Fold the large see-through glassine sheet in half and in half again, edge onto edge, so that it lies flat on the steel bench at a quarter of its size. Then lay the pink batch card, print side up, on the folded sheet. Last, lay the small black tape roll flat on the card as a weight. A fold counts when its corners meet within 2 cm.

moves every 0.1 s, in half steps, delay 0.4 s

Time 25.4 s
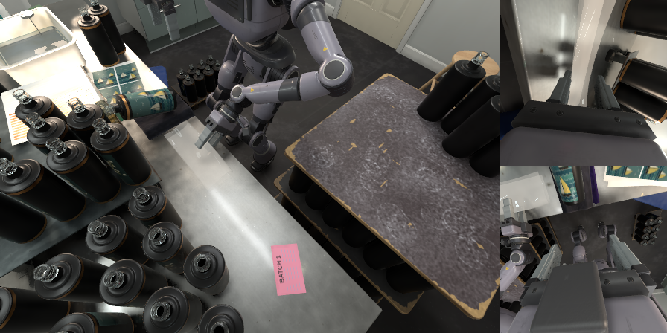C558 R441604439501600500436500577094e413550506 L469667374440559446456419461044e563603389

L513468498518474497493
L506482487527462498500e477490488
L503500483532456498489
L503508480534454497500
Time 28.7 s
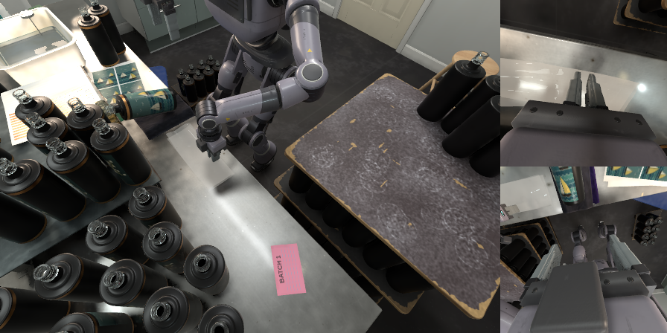C558 R441604439501600500436500577094e413550506 L477675369497600504565505424013e546605386

L492508514500500500514
L491508515
L492508514503500499513
L491506515
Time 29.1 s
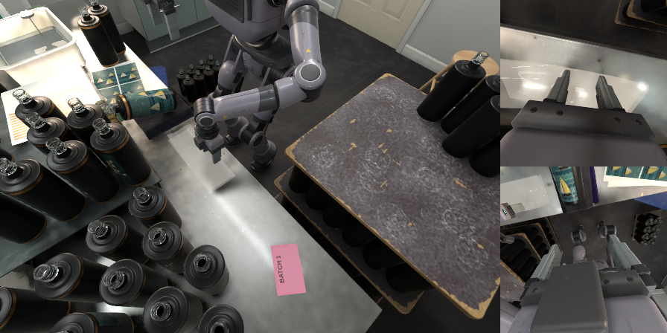C558 R441604439501600500436500577094e413550506 L475675371497600503565504424052e544606386

L490506513502500501514
L489506514
L492506514
L494506510
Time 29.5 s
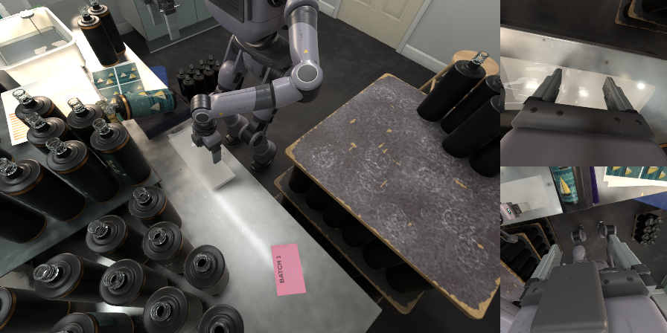C558 R441604439501600500436500577094e413550506 L473675374498600502565503424080e543606386

hold
L501498503502500501500
L501486503
L499468502
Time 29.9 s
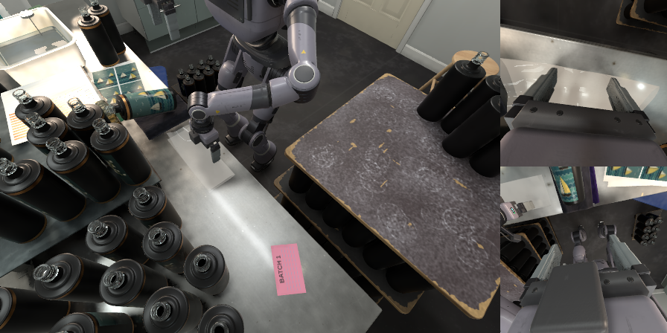C558 R441604439501600500436500577094e413550506 L471675376498600501565502424094e541607386

L494460506500500500460
L483470520499500497460e486486496
L473486533498500496460
L473494533497500498460
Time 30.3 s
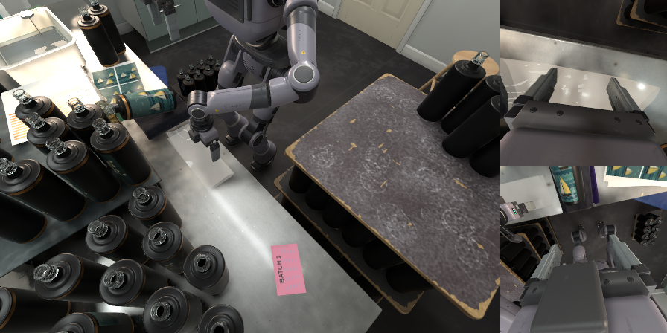C558 R441604439501600500436500577094e413550506 L470674377498600502565503424094e541607386

L479498523497500498460
L489500510498500499460
L496502502500500500475
hold
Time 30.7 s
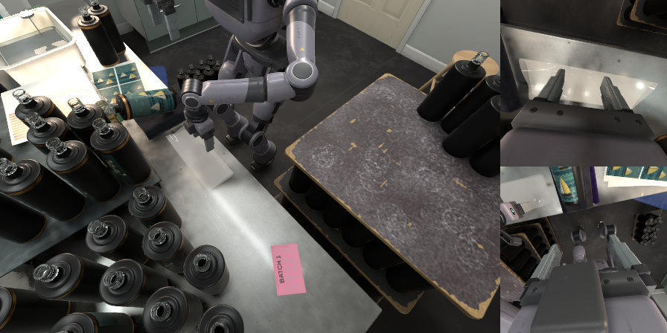C558 R441604439501600500436500577094e413550506 L467667381499600501565501424055e538604386

hold
hold
L502500501
hold
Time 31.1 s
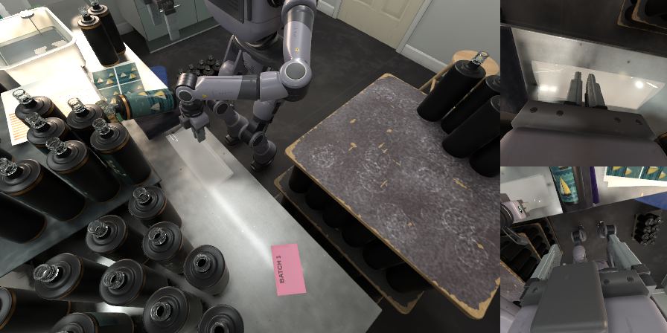C558 R441604439501600500436500577094e413550506 L464667384500600499565500424012e535605386

L500500500
hold
L499502502
L497514505503502502500
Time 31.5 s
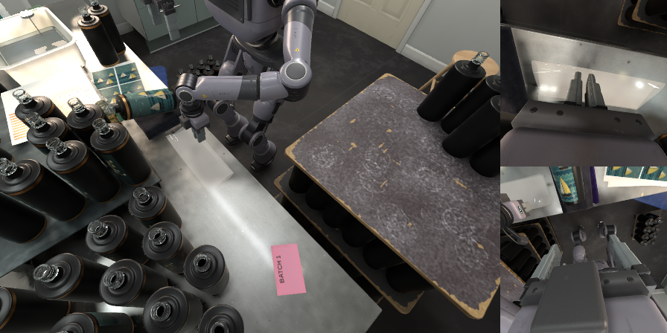C558 R441604439501600500436500577094e413550506 L464667384500600500565500424012e535605386

L498528508507502504500
L499530506507500504500
L500524504505500503500
L498520503
L499518502500500500512
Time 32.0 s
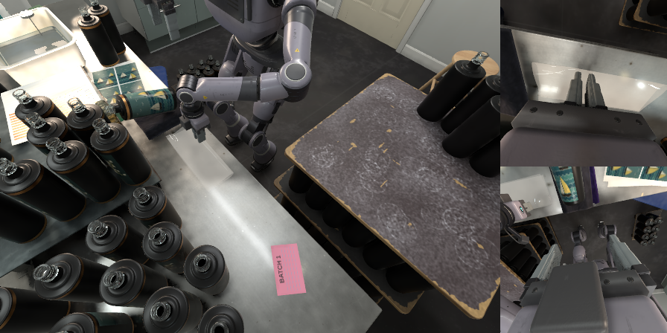C558 R441604439501600500436500577094e413550506 L464669385499600501564502424012e535606386

L497510505
L495506509500500500526
L491504511500502500500
L490506513498502499526
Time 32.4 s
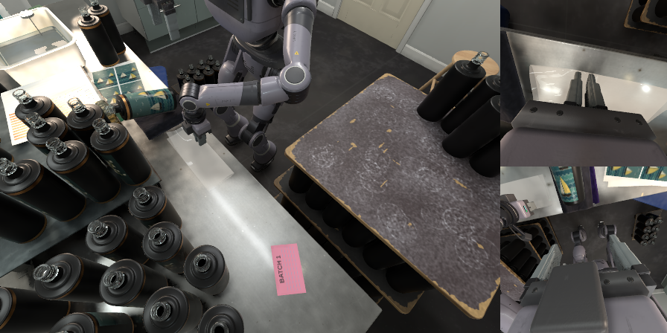C558 R441604439501600500436500577094e413550506 L464675386497600504564505424012e536608387

L490506513
L492506514500500500514
L491504515
L492504514503500499514
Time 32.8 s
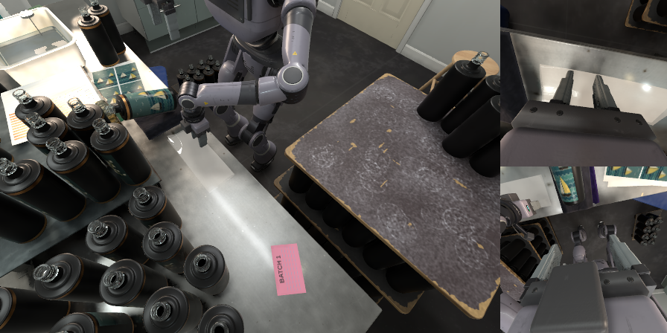C558 R441604439501600500436500577094e413550506 L462675387497600503564505423050e534609387

L489504514
L490506513500500500514
L492504514
L492504514
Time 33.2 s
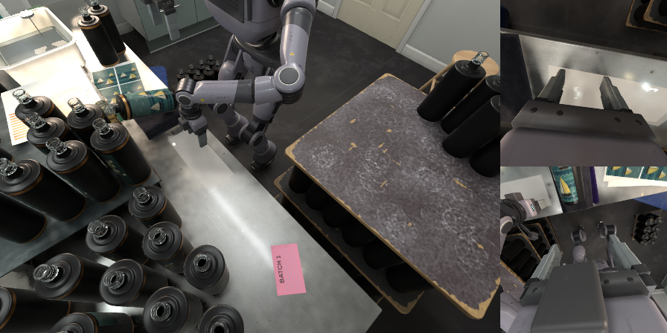C558 R441604439501600500436500577094e413550506 L460675390497600502564504423078e532609388

hold
L498502503
L499494502
L500484500
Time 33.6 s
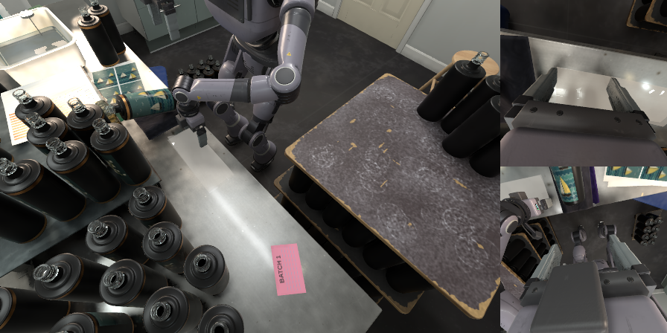C558 R441604439501600500436500577094e413550506 L458675393498600502564503423094e530610388

L502468497
L507460492500500500490e508476491
L524470472499500497475
L539486451499500497460
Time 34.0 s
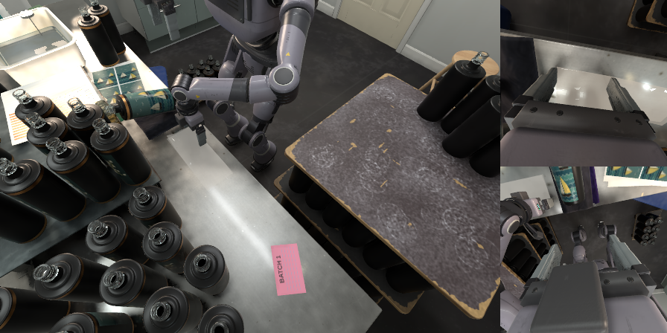C558 R441604439501600500436500577094e413550506 L457674393498600502564503423094e529610388

L550496437498500499460
L554500434498500499460
L551502440498500499468
L544502447498500499486
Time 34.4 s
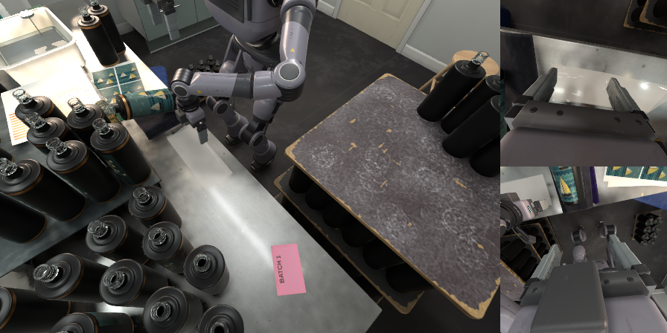C558 R441604439501600500436500577094e413550506 L461667389499600502564502423080e532606387

L534502460
L524500472499500497500
L514500485
hold
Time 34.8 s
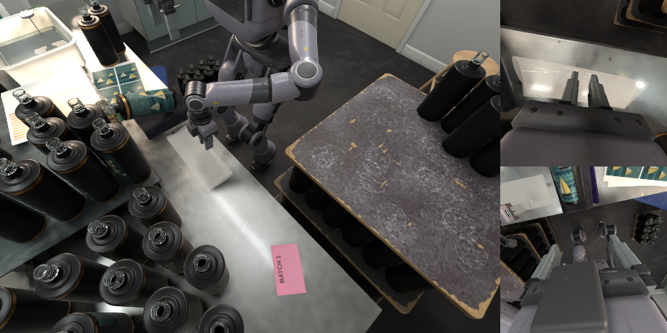C558 R441604439501600500436500577094e413550506 L472667376499600501564501423012e542604385

hold
hold
L503516495495500497500
L505530489491502495500
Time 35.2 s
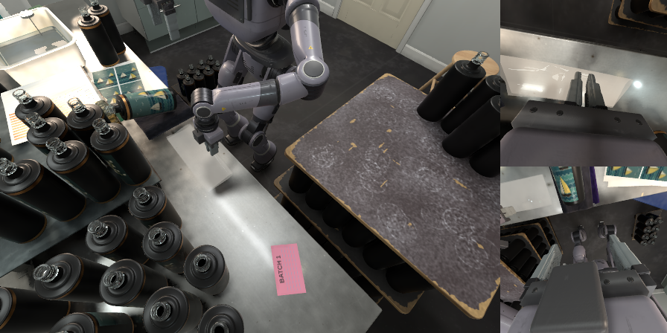C558 R441604439501600500436500577094e413550506 L477667370500600500564500423012e546603385

L505530489
L504524493497500498500
L502522497
L501520498500500500512
L503510495
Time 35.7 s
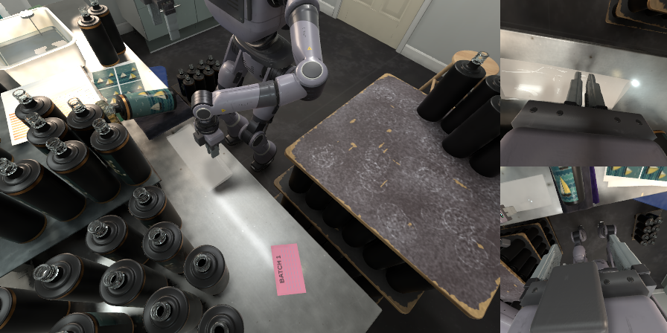C558 R441604439501600500436500577094e413550506 L477670369503600497563496423012e545604385

L508506491500500500526
L512506488
L511506490500500500523
L512506488e508490498
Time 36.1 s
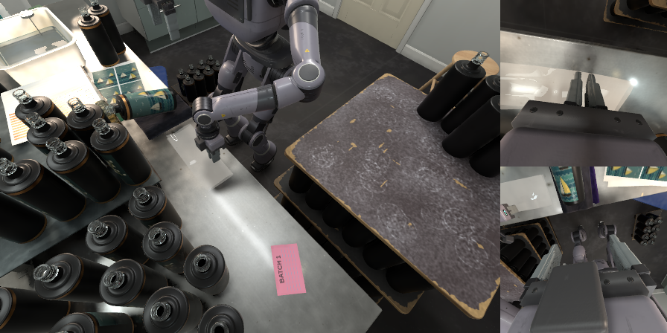C558 R441604439501600500436500577094e413550506 L478675368503600496563495423012e544606386

L512506488501500498514e505492499
L514506485
L513506487500500500514
L514506488
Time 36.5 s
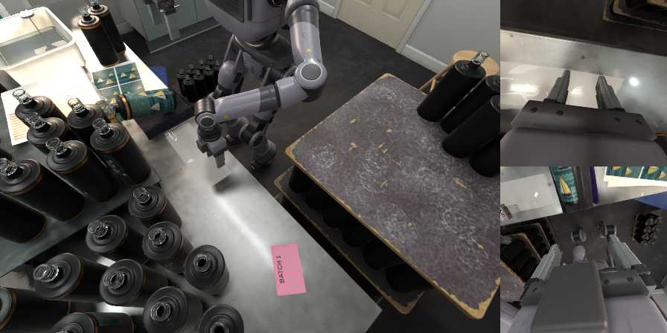C558 R441604439501600500436500577094e413550506 L479675366502600496563495423052e545605386

L513506489501500498514
L513506487
L512506488
L510506492
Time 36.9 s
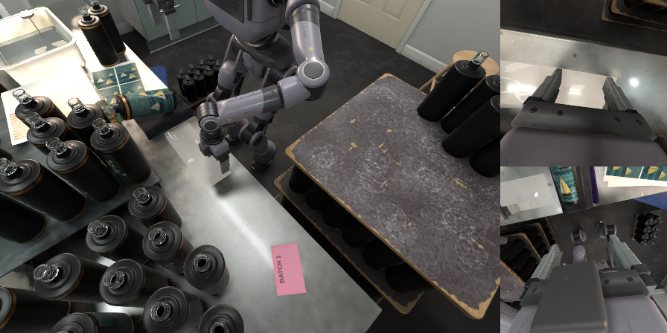C558 R441604439501600500436500577094e413550506 L481675363502600497563496423080e547604386

L505504496
L504496498
L503484499
L497466501
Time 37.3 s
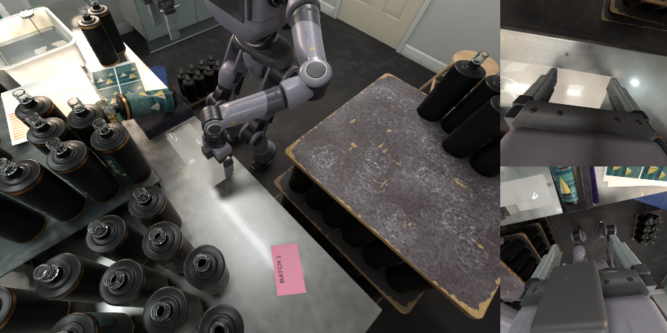C558 R441604439501600500436500577094e413550506 L483675361501600498563497423094e548604386

L490458505
L468466518501500503500
L444480531
L433490537502500501500
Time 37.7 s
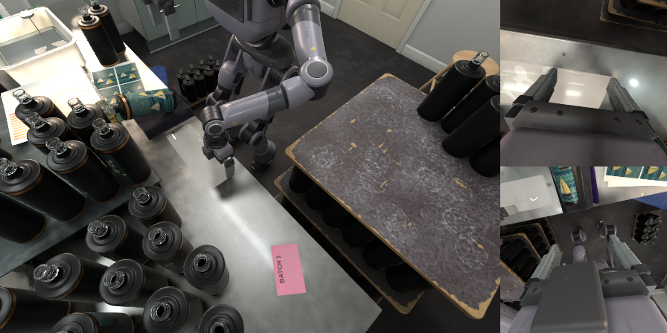C558 R441604439501600500436500577094e413550506 L484673360502600498563497423094e549603386

L438494533502500501500
L451494526503500502500
L467496520
L483498508
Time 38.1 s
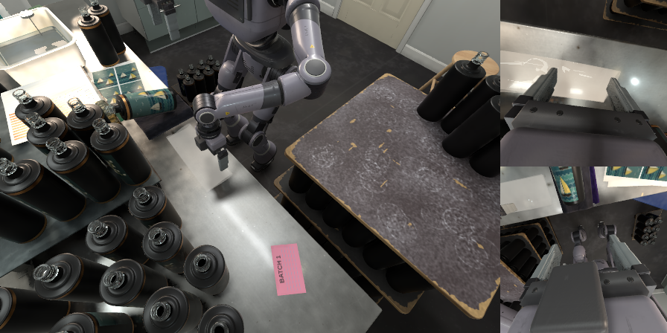C558 R441604439501600500436500577094e413550506 L477666364501600498563498423094e545602385

hold
L500500500
hold
L500504500
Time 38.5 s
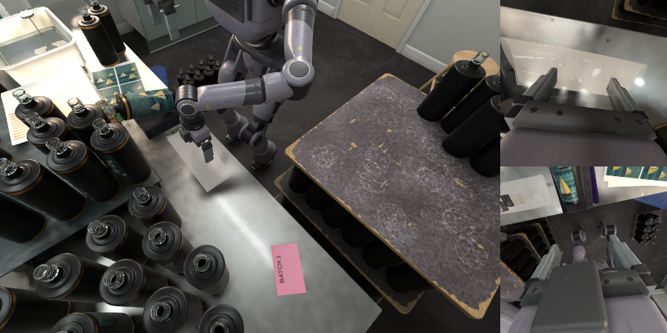C558 R441604439501600500436500577094e413550506 L466665370500600500563500423094e536604386

L498520503
L496536507e493510503
L499538506e492508502
L498534503
L498528503
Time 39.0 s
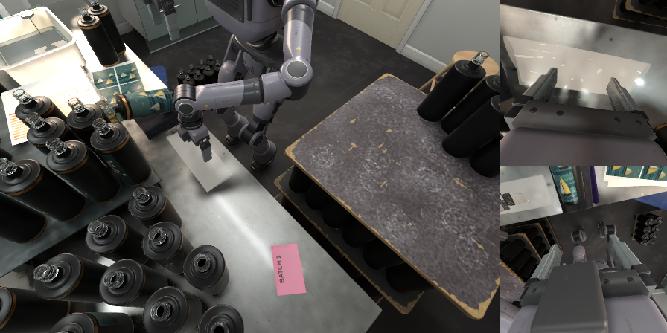C558 R441604439501600500436500577094e413550506 L466665370500600500563500423094e535604386

L499522502502502501500
L501512503502510501500
L502506504500518500500
L502506501500526500500
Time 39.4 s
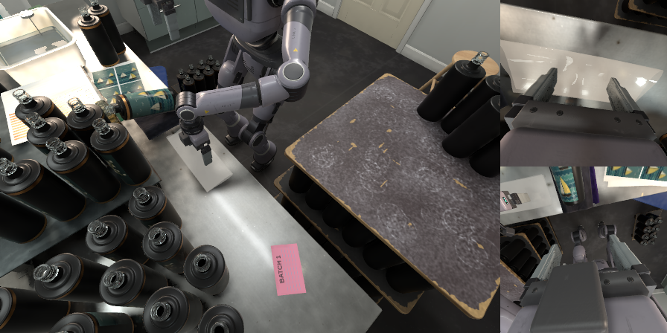C558 R441604439501600500436500577094e413550506 L465673371500600500563500423094e534606386

L503506502500532500500
L505506503500536500500
L503506502500538500500
L503506502501536498500
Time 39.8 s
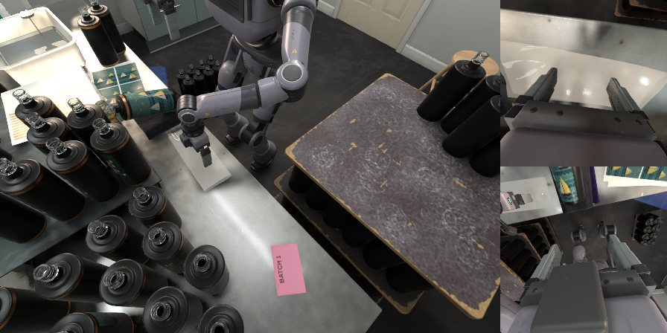C558 R441604439501600500436500577094e413550506 L465675372500600500558500418094e534607387

L503506502501536498500
L505506503500536500500
L505506503500536500500
L503506502500538500500
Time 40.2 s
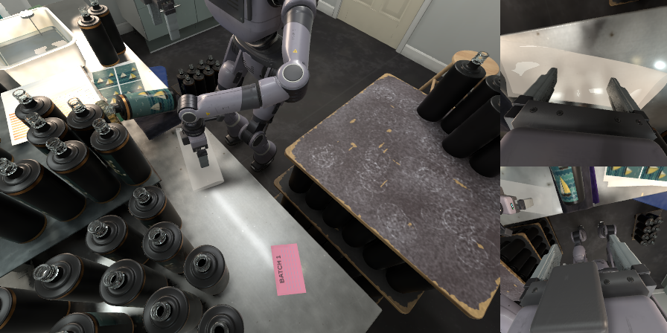C558 R441604439501600500436500577094e413550506 L465675372499600500535500406094e534607387

L503506502500538500500
L505506503501536498500
L505506503501536498500
L503506502500536500500e504492498
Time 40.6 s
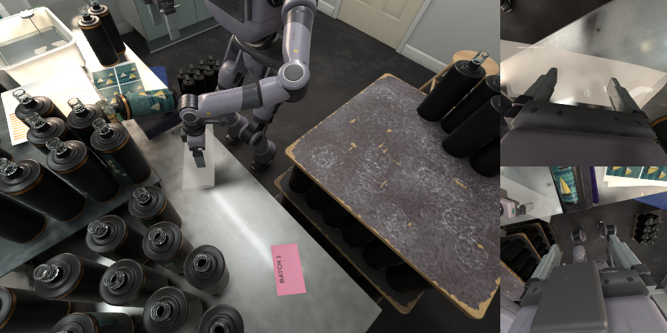C558 R441604439501600500436500577094e413550506 L466675373499600500509500400094e535606386

L503506502500536500500
L504506500500538500500
L504506500500538500500
L503506502500536500500
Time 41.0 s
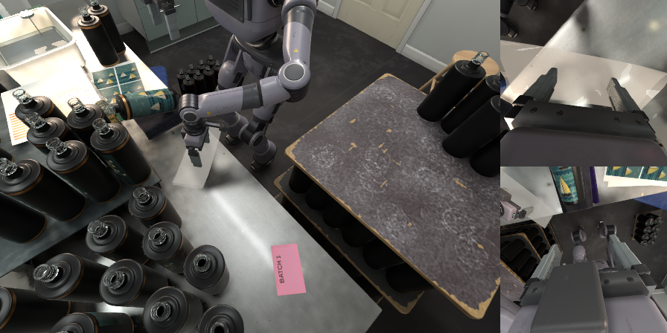C558 R441604439501600500436500577094e413550506 L466675373500600500482500402094e535606386

L503506502500536500500
L503506502498536499500
L505506503498536499500
L509506505500532500500
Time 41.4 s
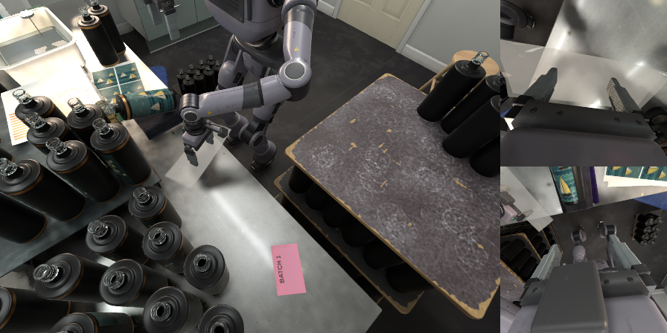C558 R441604439501600500436500577094e413550506 L466675374499600500455500410094e535605386

L515506509500526500500
L527506521500516500500
L539506533
L545506537
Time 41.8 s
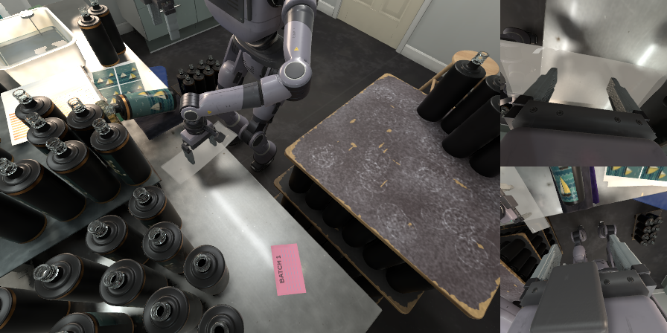C558 R441604439501600500436500577094e413550506 L467675374500600500433500425094e535605386

L545506537
L540506534
L534504528
L522504518
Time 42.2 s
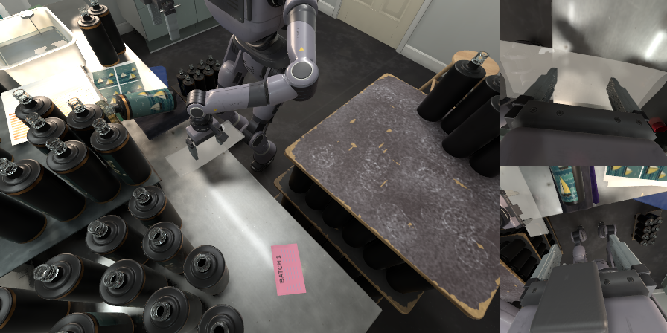C558 R441604439501600500436500577094e413550506 L472675378500600500425500434094e541604385

hold
hold
hold
hold
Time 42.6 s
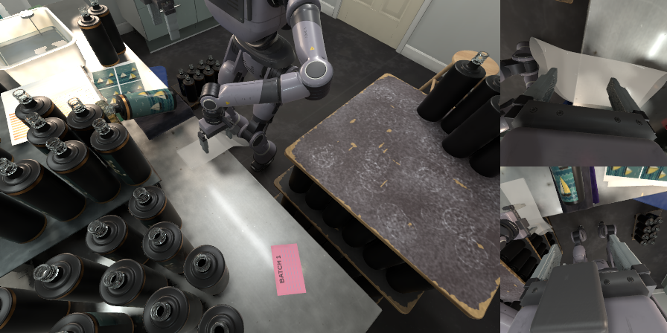C558 R441604439501600500436500577094e413550506 L480675385499600499425499434094e550603386

hold
hold
hold
hold
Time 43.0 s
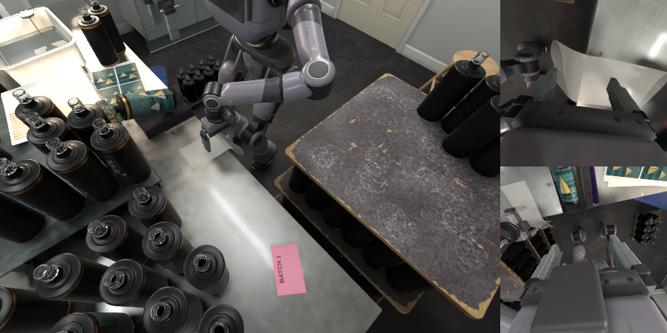C558 R441604439501600500436500577094e413550506 L480675386499600499425499434094e550603386

hold
hold
hold
hold
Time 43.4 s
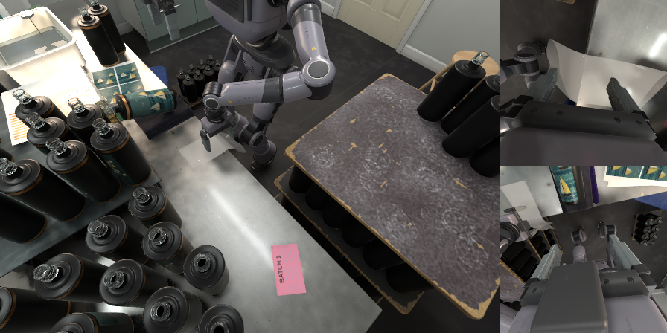C558 R441604439501600500436500577094e413550506 L480675386499600499425499434094e550603386

hold
L503510502494500506500e512494500
L505514503485500517500
L505518503482500522500
L502518501480500525495
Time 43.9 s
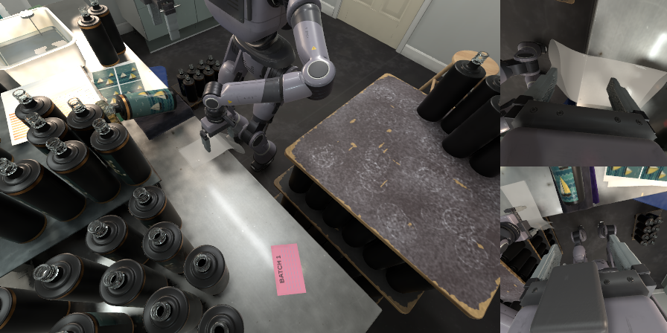C558 R441604439501600500436500577094e413550506 L480675386499600499425499434094e550603386

L499518497477498526500
L496518495477498526489
L494516494477500526500
L494514494479500527490
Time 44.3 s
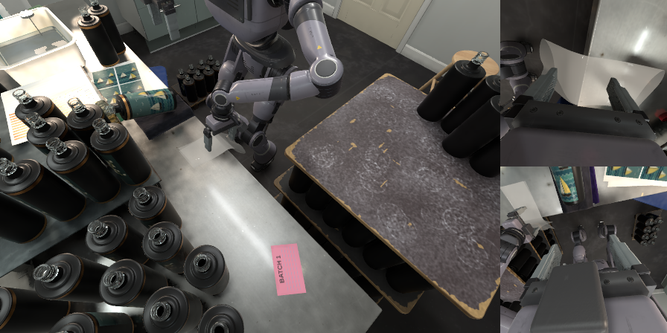C558 R441604439501600500436500577094e413550506 L481677386485598487426481436094e556602386

L493514496480500525490
L493510496481500524490
L497512498484500518496
L498508499486500515490
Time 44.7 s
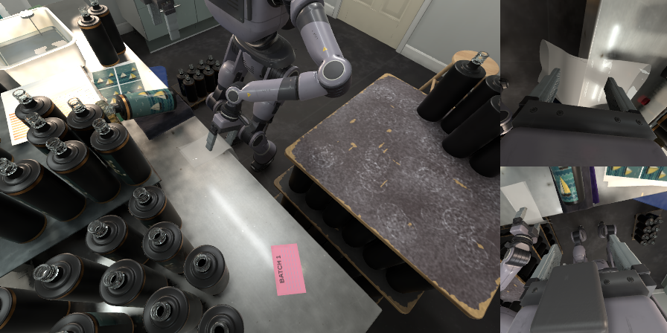C558 R441604439501600500436500577094e413550506 L479680385466589469433454442084e562604389

L502508501489498514500
L505508503492498514494
L507506504492500509500
L510506506493500508490
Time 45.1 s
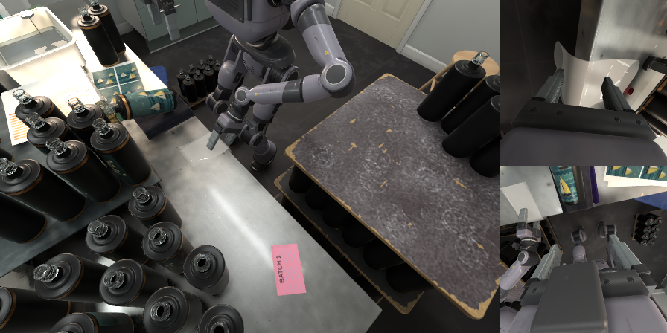C558 R441604439501600500436500577094e413550506 L477680383451576457443434451066e566607391

L511504509495500509490
L514506511495498509490
L514504511493498508490
L516506512494500506490
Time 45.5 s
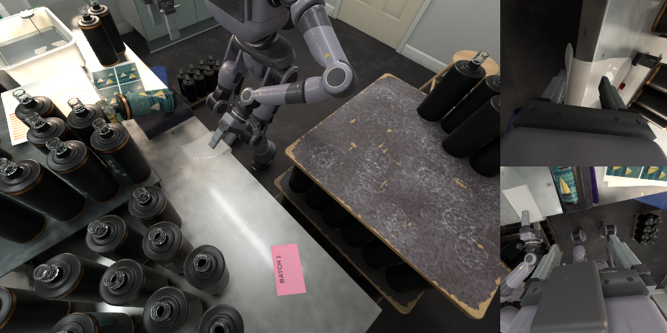C558 R441604439501600500436500577094e413550506 L478680384443566450450425457054e569609393

L514504511495500509490
L514504511495498509490
L514500511496498507500
L519498514498500503490
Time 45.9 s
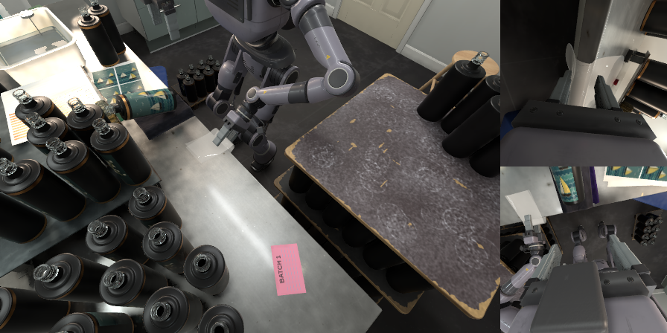C558 R441604439501600500436500577094e413550506 L480679386438557446457418463039e571611394

L519494514498500503500
L518490513497500505490
L517486515
L517484515499500502494
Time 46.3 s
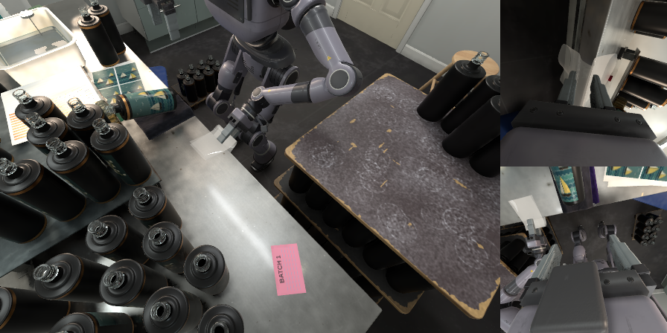C558 R441604439501600500436500577094e413550506 L482677388435549443463413468022e573612396

L514482511501500498494
L514480508506500494500
L511480509508500491500
L509484508508500491500
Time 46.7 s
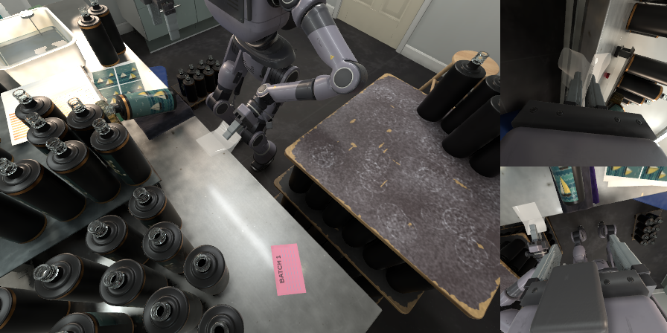C558 R441604439501600500436500577094e413550506 L487676391433547442464412469008e576610397

L504492505
L501498503501500498500
L500500500
hold
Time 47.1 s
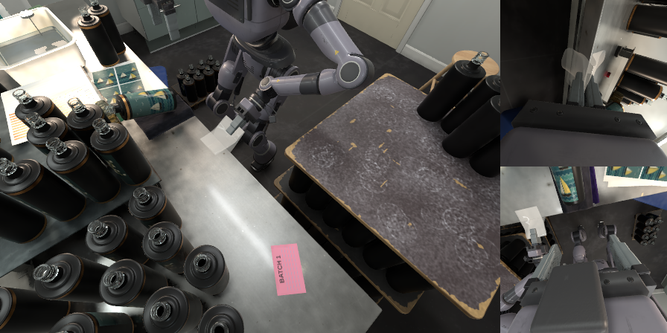C558 R441604439501600500436500577094e413550506 L489671394436553444460415465008e579605397

hold
L503488502509498489500
L507478504518498478500
L505478503522500476500
L503484502522502476500
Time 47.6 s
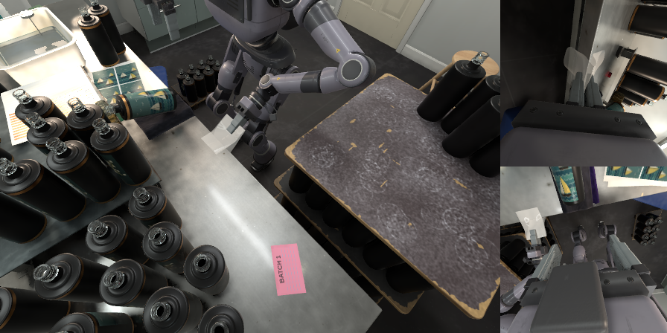C558 R441604439501600500436500577094e413550506 L490671394437554445459416464008e579604396

L502486504522502476500
L502486504522500476500
L503486502522500476500
L503482502520500475500
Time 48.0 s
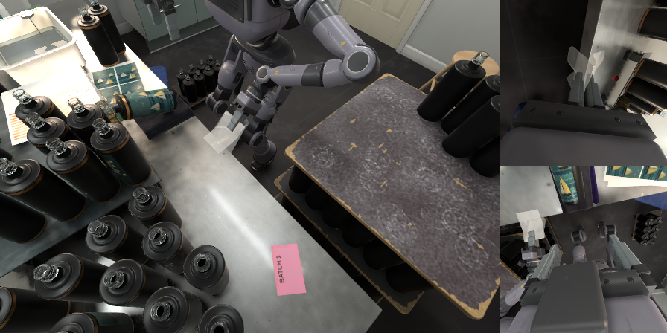C558 R441604439501600500436500577094e413550506 L491667395446570452448428454008e580599395

L503468502518500478500
L501452503516500482500
L500444500513500487500
L495442497507500492500
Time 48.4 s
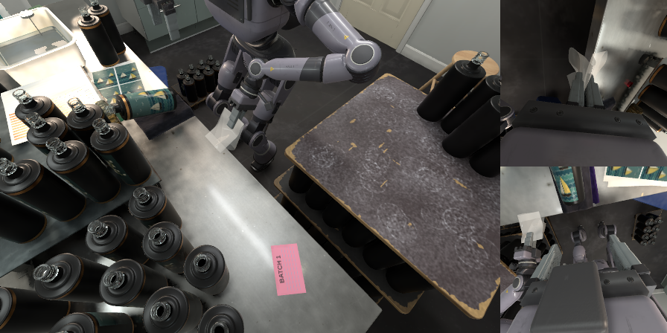C558 R441604439501600500436500577094e413550506 L491663395460585465436447444008e579596394

L490446489501500498500
L483452485497500505500
L477470479492500509500
L472490476487500513500
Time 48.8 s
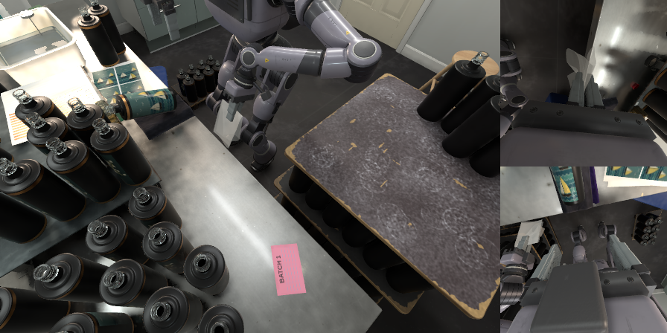C558 R441604439501600500436500577094e413550506 L491652395471592474431461439008e576594392

L466498472484500518500e495496497
L463498468482500522500e498500499
L461494464480498525500
L459496463480500525500
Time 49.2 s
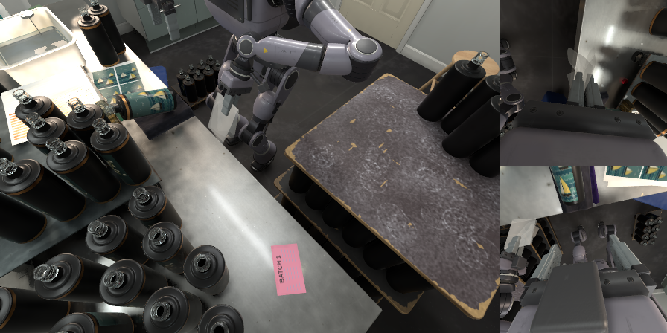C558 R441604439501600500436500577094e413550506 L487644391467590471433456441008e575592392

L454500460479500523500
L450506455479500523500
L443510451479500523500
L441512450481500524500
